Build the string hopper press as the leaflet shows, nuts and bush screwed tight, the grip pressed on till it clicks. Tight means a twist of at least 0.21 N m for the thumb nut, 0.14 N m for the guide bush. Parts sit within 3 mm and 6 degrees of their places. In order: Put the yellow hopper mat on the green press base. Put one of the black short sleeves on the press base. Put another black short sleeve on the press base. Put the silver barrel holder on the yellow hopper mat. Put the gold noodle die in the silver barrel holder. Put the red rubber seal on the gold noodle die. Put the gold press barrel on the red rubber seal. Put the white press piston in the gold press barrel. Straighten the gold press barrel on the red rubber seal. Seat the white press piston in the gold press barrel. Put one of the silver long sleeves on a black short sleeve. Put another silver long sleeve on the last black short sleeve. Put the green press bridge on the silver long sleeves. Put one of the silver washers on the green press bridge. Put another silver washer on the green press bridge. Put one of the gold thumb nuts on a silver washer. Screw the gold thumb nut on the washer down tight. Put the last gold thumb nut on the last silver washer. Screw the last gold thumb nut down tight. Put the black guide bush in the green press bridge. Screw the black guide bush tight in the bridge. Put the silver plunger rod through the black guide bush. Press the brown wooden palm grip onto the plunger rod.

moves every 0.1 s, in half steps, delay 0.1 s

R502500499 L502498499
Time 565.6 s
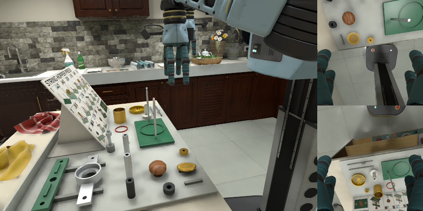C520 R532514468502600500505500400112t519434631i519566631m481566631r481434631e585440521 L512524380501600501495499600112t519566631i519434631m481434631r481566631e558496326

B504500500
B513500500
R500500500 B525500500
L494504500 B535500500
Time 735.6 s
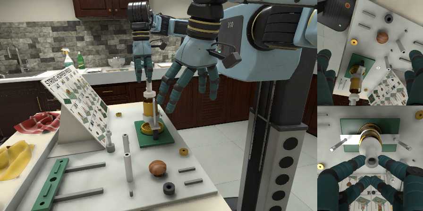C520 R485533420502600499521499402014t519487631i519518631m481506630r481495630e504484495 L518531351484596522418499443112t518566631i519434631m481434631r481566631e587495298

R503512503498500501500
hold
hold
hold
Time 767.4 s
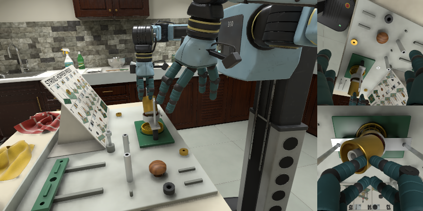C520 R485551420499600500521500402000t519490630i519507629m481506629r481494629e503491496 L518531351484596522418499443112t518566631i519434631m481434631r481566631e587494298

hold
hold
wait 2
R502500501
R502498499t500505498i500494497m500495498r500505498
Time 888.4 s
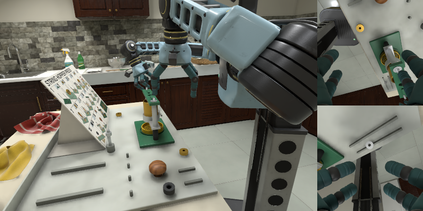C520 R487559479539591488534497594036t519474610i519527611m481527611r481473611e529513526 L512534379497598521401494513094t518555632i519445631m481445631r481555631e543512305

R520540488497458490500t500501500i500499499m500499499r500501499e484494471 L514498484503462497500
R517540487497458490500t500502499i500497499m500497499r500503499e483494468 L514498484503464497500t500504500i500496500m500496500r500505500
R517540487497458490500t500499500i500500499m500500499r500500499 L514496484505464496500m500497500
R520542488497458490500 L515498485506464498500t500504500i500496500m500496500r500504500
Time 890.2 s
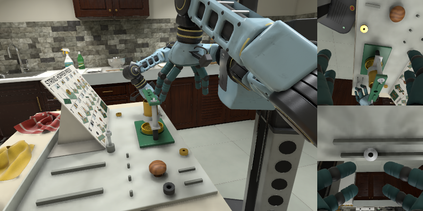C520 R497580475552585512479499598033t519475610i519525609m481525609r481475609e523515517 L517533373489597523407498463112t518565631i519434631m481435631r481565631e552519303

hold
hold
hold
Lt500501500
Lr500501500
Lm500499500
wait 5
R504502501
R507504502
R509508504
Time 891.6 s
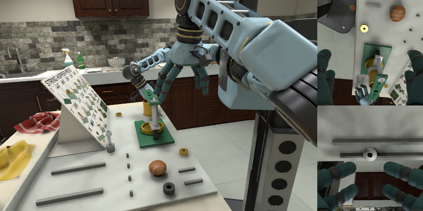C520 R497580476552585512479499598033t519475610i519525609m481525609r481475609e523516517 L517533373489597523407498463112t518566631i519434631m481433631r481566631e552519303

R510510506
R510510506
R510512506
R509512504
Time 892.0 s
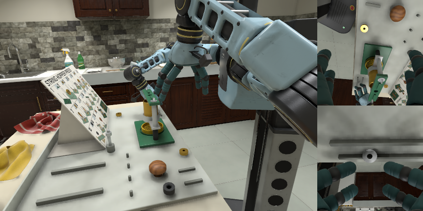C520 R498582476552585512479499598033t519475610i519525609m481525609r481475609e524516518 L517533373489597523407498463112t518566631i519434631m481433631r481566631e552519303

R511512503
R511512503
R511512503
R509512504
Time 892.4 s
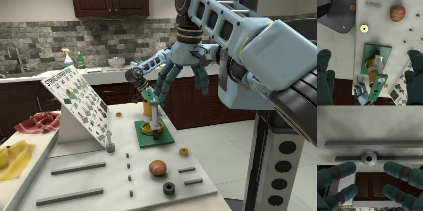C520 R500584477552585512479499598033t519475610i519525609m481525609r481475609e524517519 L517533373489597523407498463112t518566631i519434631m481433631r481566631e552519303

R507510504
R505508503
R505504503
hold
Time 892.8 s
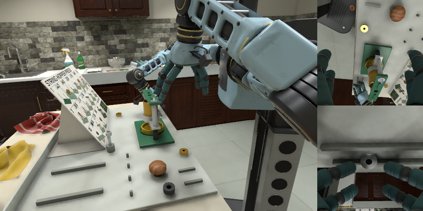C520 R501586477552585512479499598033t519475610i519525609m481525609r481475609e525518520 L517533373489597523407498463112t518566631i519434631m481433631r481566631e552519303

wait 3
R502500501
hold
R502502501
hold
R504502501
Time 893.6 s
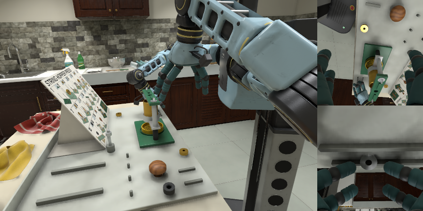C520 R501586477552585512479499598033t519475610i519525609m481525609r481475609e525518520 L517533373489597523407498463112t518566631i519434631m481433631r481566631e552519303

hold
R504502501
hold
R503502503
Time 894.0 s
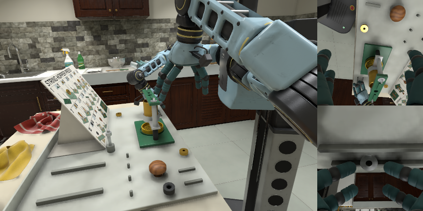C520 R501587477552585512479499598033t519475610i519525609m481525609r481475609e525518520 L517533373489597523407498463112t518566631i519434631m481433631r481566631e552519303

hold
R505502503
hold
hold
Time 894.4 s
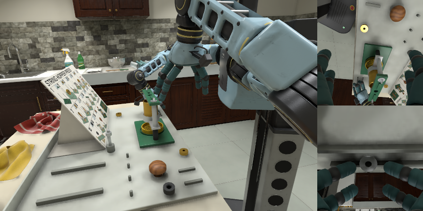C520 R501587477552585512479499598033t519475610i519525609m481525609r481475609e525518520 L517533373489597523407498463112t518566631i519434631m481433631r481566631e552519303

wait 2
R502500499
R504500499
R504502499
R504502501
hold
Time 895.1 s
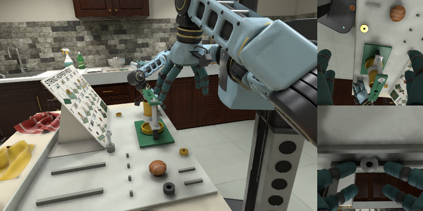C520 R502587477552585512479499598033t519475610i519525609m481525609r481475609e525518520 L517533373489597523407498463112t518566631i519434631m481433631r481566631e552519303

R504502501
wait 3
Rt500505500i500495500m500495500r500505500
hold
R503500503t500505500i500495500
Rt500505500i500495500m500495500r500505500
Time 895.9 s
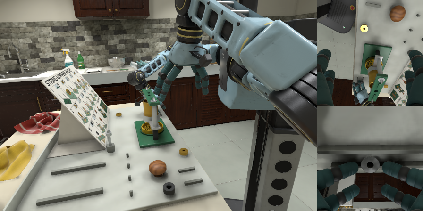C520 R502588477551585511479500598026t519479609i519522609m481522609r481478609e525518520 L517533373489597523407498463112t518566631i519434631m481433631r481566631e552519303

R503500503t500505500i500495500m500495500r500505500
Rt500505500i500495500m500495500r500505500
R502502501t500505500i500495500m500495500r500505500
Rt500505500i500495500m500495500r500505500
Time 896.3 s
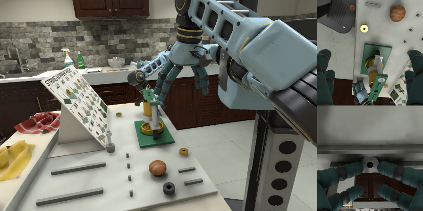C520 R502588477552585512479499598015t519485609i519516609m481517609r481483609e525518520 L517533373489597523407498463112t518566631i519434631m481433631r481566631e552519303

Rt500501500i500500501m500495500r500505500
Rt500499500m500495500r500505500
Rm500495500r500505500
Rm500495500r500505500
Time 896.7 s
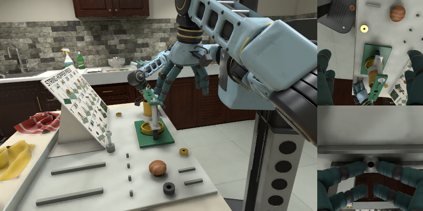C520 R502588477551585512479499598013t519486609i519515609m481511609r481489609e525518520 L517533373489597523407498463112t518566631i519434631m481433631r481566631e552519303

Rm500495500r500505500
Rt500502499i500498499m500499499r500501499
R504500501t500504498i500495497m500497497r500503497
hold
R502500501
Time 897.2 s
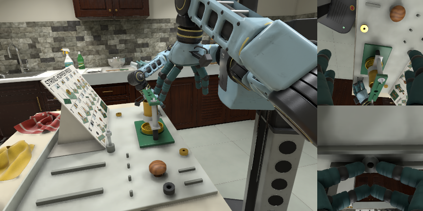C520 R502588477551585512479499598013t519486609i519515609m481507608r481493609e525518520 L517533373489597523407498463112t518566631i519434631m481433631r481566631e552519303

R502498501
hold
R500494500
R498492501
R494488500
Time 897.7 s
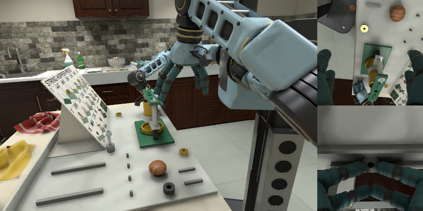C520 R502587477552585512479499598013t519486609i519515609m481506608r481494608e525518520 L517533373489597523407498463112t518566631i519434631m481433631r481566631e552519303

R492484500
R491482498
R489480499
R489480499
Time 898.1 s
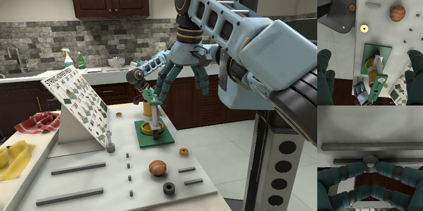C520 R500585477552585512479499598013t519486609i519515609m481506608r481494608e524518519 L517533373489597523407498463112t518566631i519434631m481433631r481566631e552519303

R491482498
R496488499
hold
hold
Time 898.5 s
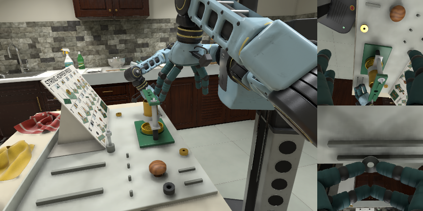C520 R498582476552585512479500598013t519486609i519515609m481506608r481494608e524517518 L517533373489597523407498463112t518566631i519434631m481433631r481566631e552519303

R502498501
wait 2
R500484500498500507500
R498466501497500511500
R496442499495500520500
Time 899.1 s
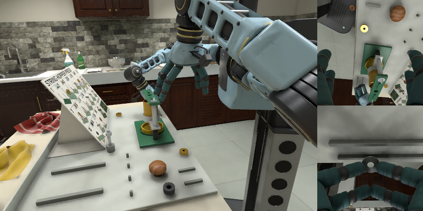C520 R498581476550586511479500598013t519486609i519515609m481506608r481494608e525515519 L516533373489597523407498463112t518566631i519434631m481433631r481566631e552519303

R494426500494500524500
R493416498494500529500
R493412498494500529500
R493408498494500529500
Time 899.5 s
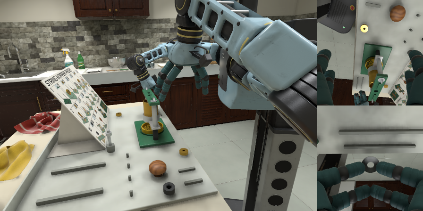C520 R497571476539592509479500598013t519486609i519515609m481506608r481494608e528510523 L517533373489597523407498463112t518566631i519434631m481433631r481566631e552519303

R493406496494500529500e531450522
R493412491494500529500
R493420481493500527500
R492434463494500524500
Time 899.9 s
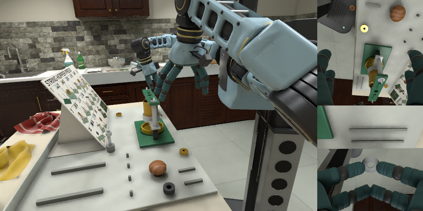C520 R495554474520598505479500598013t519486609i519515609m481506608r481494608e534500528 L517533373489597523407498463112t518566631i519434631m481433631r481566631e552519303

R490448443495500520500
R488458429495500518500
R486466421496500516500
R489468418496500516500
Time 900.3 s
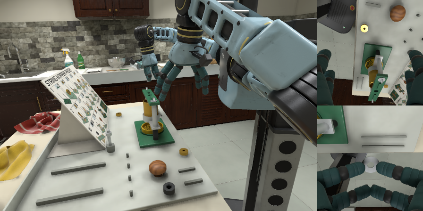C520 R493546466509600502479500598013t519486609i519515609m481506608r481494608e532497525 L517533373489597523407498463112t518566631i519434631m481433631r481566631e552519303

R493474417496500516500
R498484418496500514500
R503498422497500511500e482486451
R508512433
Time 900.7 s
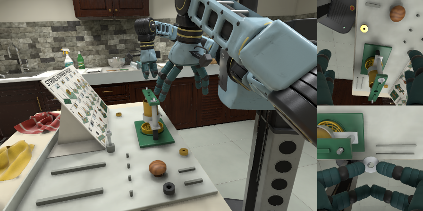C520 R490542452501600501479500598013t519486609i519515609m481506608r481494608e529493516 L517533373489597523407498463112t518566631i519434631m481433631r481566631e552519303

R510524447
R510528468
R506526486
R505516496
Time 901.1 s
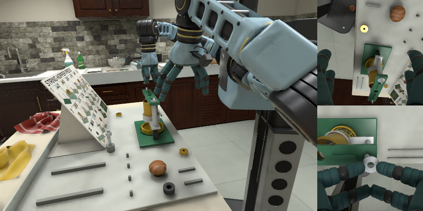C520 R491545442498600500479499598013t519486609i519515609m481506608r481494608e526493509 L517533373489597523407498463112t518566631i519434631m481433631r481566631e552519303

R502508499498500501500
R502502501
R502500501
hold
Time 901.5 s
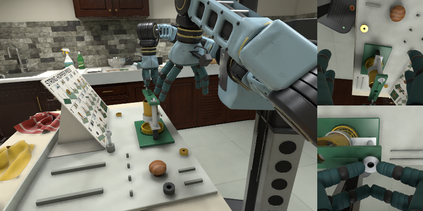C520 R492547441498600500479500598013t519486609i519515609m481506608r481494608e525494509 L517533373489597523407498463112t518566631i519434631m481433631r481566631e552519303

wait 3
R502502501
R502504501
hold
R503504503
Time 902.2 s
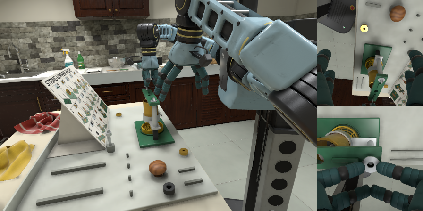C520 R492547441498600499479500598013t519486609i519515609m481506608r481494608e525494509 L517533373489597523407498463112t518566631i519434631m481433631r481566631e552519303

R503504503
R503506503
hold
R502504501
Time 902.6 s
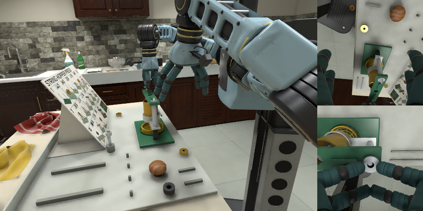C520 R492549441498600499479500598013t519486609i519515609m481506608r481494608e525494509 L517533373489597523407498463112t518566631i519434631m481433631r481566631e552519303

R502504499
R502506501
R502506501
R502504501
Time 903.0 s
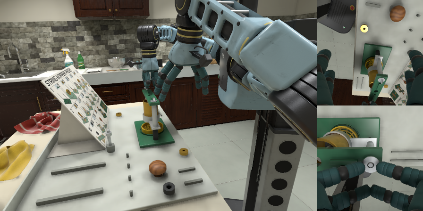C520 R492549441498600500479500598013t519486609i519515609m481506608r481494608e525495509 L517533373489597523407498463112t518566631i519434631m481433631r481566631e552519303

R502504501
hold
hold
hold
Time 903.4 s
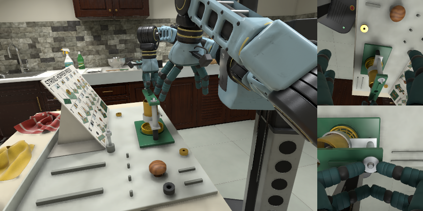C520 R492550441498600499479500598013t519486609i519515609m481506608r481494608e525495509 L517533373489597523407498463112t518566631i519434631m481433631r481566631e552519303

Rt500502499i500496498m500498499r500502499
R504500501t500501500i500499500m500499500r500501500
Rt500499500i500501500m500501500r500499500
Rt500496500i500504500m500503500r500497500
R502494501t500494500i500506500m500505500r500495500
R501486502i500505500m500510500r500490500
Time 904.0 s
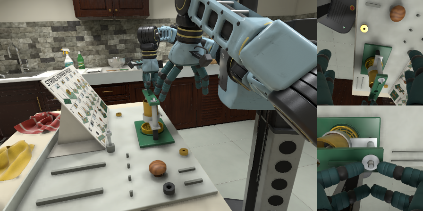C520 R492550441498600499479500598017t519484609i519517609m481508608r481492608e525495509 L517533373489597523407498463112t518566631i519434631m481433631r481566631e552519303

R501474502t500494500i500506500m500514501r500486501
R502466501t500497500i500502500m500510501r500490501
R504460501t500494502i500505502m500511502r500489502
R505458503i500504501
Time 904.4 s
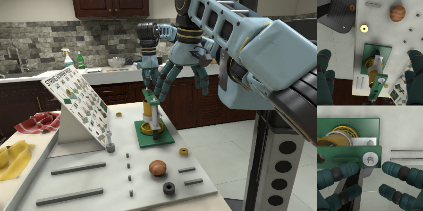C520 R492546441498600499479500598028t519478609i519522610m481521609r481480609e525494509 L517533373489597523407498463112t518566631i519434631m481433631r481566631e552519303

R503470503t500496501m500505501r500495501
R503484503
hold
hold
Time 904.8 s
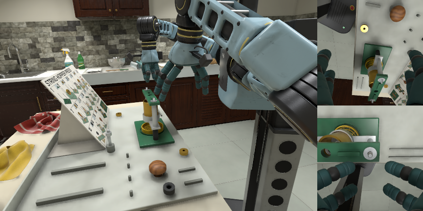C520 R492542441498600499479500598036t519474611i519526611m481526611r481474611e526492509 L517533373489597523407498463112t518566631i519434631m481433631r481566631e552519303

hold
R489502511t500496503i500504503m500504503r500496503
R472506525t500495505i500505505m500505505r500495505
R445512542t500486515i500513517m500513517r500487517
R426516556t500491511i500508508m500508508r500492508
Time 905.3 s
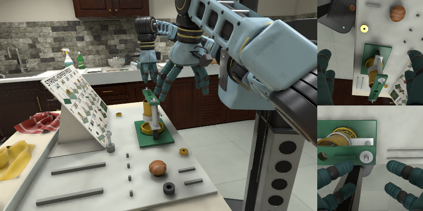C520 R489542443498600499479500598044t519469615i519530614m481530614r481470614e526493509 L517533373489597523407498463112t518566631i519434631m481433631r481566631e552519303

R413518566t500488511i500512513m500512513r500488513e493518504
R408518572t500493508i500508508m500508508r500492508
R408518572t500485506i500516507m500515507r500484507
R414522570t500495503i500506503m500506503r500494503
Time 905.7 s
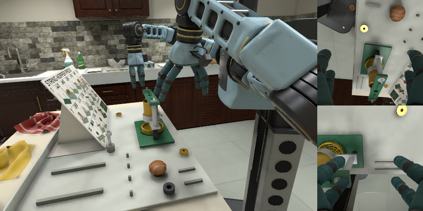C520 R474545454499600499479501598072t518455630i519543629m481543629r481457629e525496510 L516533373489597523407498463112t518566631i519434631m481433631r481566631e552519303

R420534564t500488500i500514501m500514501r500486501
R427552558t500485500i500517501m500517501r500484501
R437572549t500487500i500515500r500485500
R447588540t500492500m500509500
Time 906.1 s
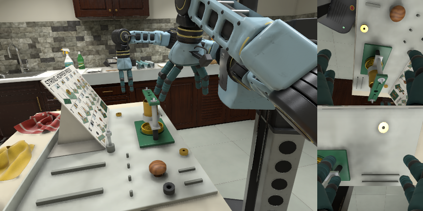C520 R460552464499600499479501598107t518438631i519561632m481561632r481440632e522501508 L517533373489597523407498463112t518566631i519434631m481433631r481566631e552519303

R457590531t500498500
R465580524
R476562517
R485544513
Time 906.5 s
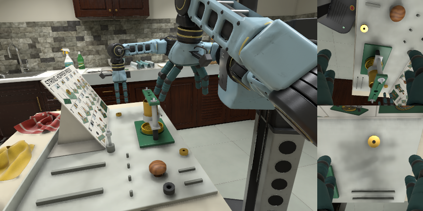C520 R452567469499600499479501598112t518434631i519566631m481566631r481434631e519510504 L516533373489597523407498463112t518566631i519434631m481433631r481566631e552519303

R494526508
hold
hold
hold
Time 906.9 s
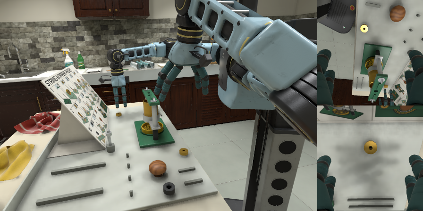C520 R451571470498600499479500598112t518434631i519566631m481566631r481434631e519512504 L517533373489597523407498463112t518566631i519434631m481433631r481566631e552519303

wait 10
R503504503t500505500i500495500m500495500r500505500
R503510503t500511500i500489500m500489500r500511500
R503522503t500511500i500488500m500489500r500512500
R503528503t500511500i500489500m500490500r500511500
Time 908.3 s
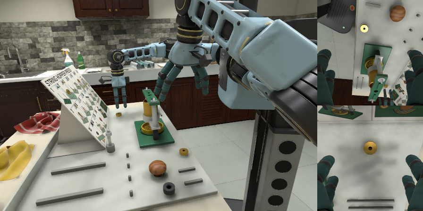C520 R451572470498600499479500598097t518444632i519557631m481557632r481443631e519512504 L517533373489597523407498463112t518566631i519434631m481433631r481566631e552519303

R504530501t500511500i500489500m500490500r500511500
R504526501t500511500i500489500m500490500r500511500
R502520501t500510500i500489500m500490500r500511500
R502514501t500511500i500489500m500490500r500511500
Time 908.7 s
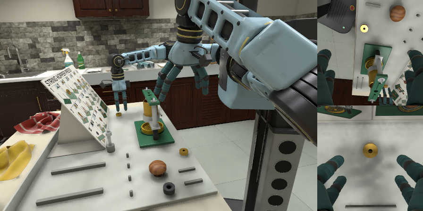C520 R451576470498600499479500598075t518455632i519546631m481548632r481454631e519514504 L517533373489597523407498463112t518566631i519434631m481433631r481566631e552519303

Rt500511500i500489500m500490500r500511500
R502502501t500509500i500490500m500490500r500511500
Ri500495500m500490500r500505500
Ri500496500m500496500r500504500
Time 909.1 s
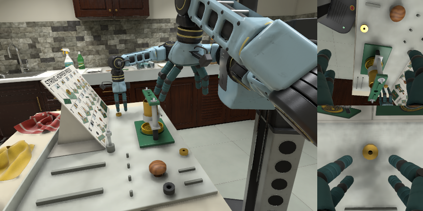C520 R451578470498600500479500598051t518467632i519534631m481536632r481466631e518515504 L517533373489597523407498463112t518566631i519434631m481433631r481566631e552519303

Rt500502499i500499499m500499499
Rt500501500i500498500m500498500
R502502501t500503499i500496499m500495499r500504499
R502506501t500506499i500491499m500490498r500509498
R502512501500502500500t500502499i500497499m500497499r500504499
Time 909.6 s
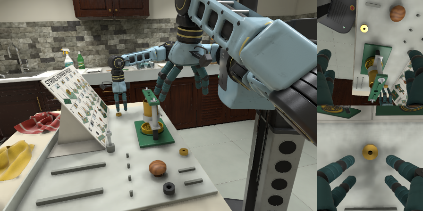C520 R451578470498600499479500598044t518470631i519530631m481531631r481470631e518515504 L517533373489597523407498463112t518566631i519434631m481433631r481566631e552519303

R502514501t500499500i500500501r500499500
R502514501500504500500i500503501m500502501r500497501
R502514501m500502501
R503514503498504501500t500502500i500496499m500497500r500504500
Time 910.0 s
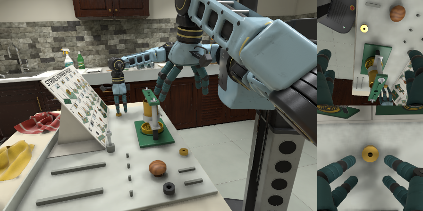C520 R451581470498600500480500598042t518471631i519529631m481529631r481471631e518516504 L517533373489597523407498463112t518566631i519434631m481433631r481566631e552519303

R503514503498504501500t500506499i500489498m500490498r500511498
R502514501t500502500i500495499m500496499r500504499
R504514501500504500500t500499501i500503501m500502501r500497501
R504512499t500498501i500505501m500504501r500495501
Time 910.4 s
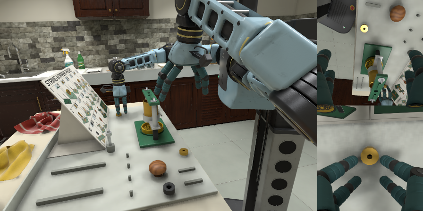C520 R451583470498600499482501598032t518474630i519522630m481523630r481477630e518518504 L517533373489597523407498463112t518566631i519434631m481433631r481566631e552519303

R502512499501504502500
R502512499
R502512501500504500500
R502510501
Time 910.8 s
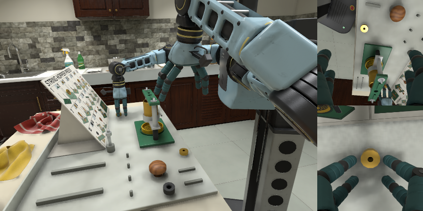C520 R451586470498600499484500599038t518473631i519527631m481527631r481473631e518519504 L517533373489597523407498463112t518566631i519434631m481433631r481566631e552519303

R502506501
hold
hold
Rt500502500i500498500m500498500r500502500
Rt500505500i500495500m500495500r500505500
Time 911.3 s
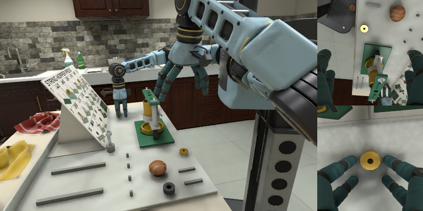C520 R451587470498600499485500599038t518473631i519527631m481527631r481473631e518519503 L517533373489597523407498463112t518566631i519434631m481433631r481566631e552519303

Rt500505500
Rt500505500i500495500m500496500r500505500
Rt500505500i500495500m500496500r500505500
Rt500505500i500500501m500496500r500505500
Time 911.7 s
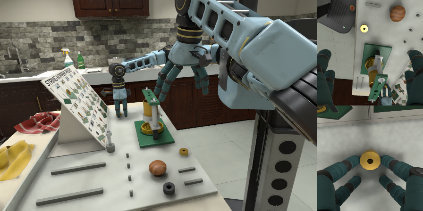C520 R451587470498600499485500599028t518478631i519522631m481522631r481478631e518519503 L517533373489597523407498463112t518566631i519434631m481433631r481566631e552519303

Rt500500499i500501500m500496500r500505500
Rt500499499m500496500r500505500
Rm500496500r500504500
Rm500496500r500504500
